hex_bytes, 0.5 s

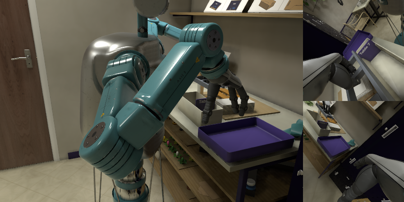R 182 252 584, 0 100 0, 86 1 51, 96, tips 15 -12 123, 21 106 124, 4 106 125. L 308 366 1321, 19 97 12, -35 -4 93, 9, tips 15 -34 124, 21 -57 126, 4 -58 125. Base. Camera 1375, 0 34 94, 100 0 0

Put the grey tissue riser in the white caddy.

800800800800800800000800800800800800800800800800B567A284B83E7E18BCFFF800800800800800800800800800800800800
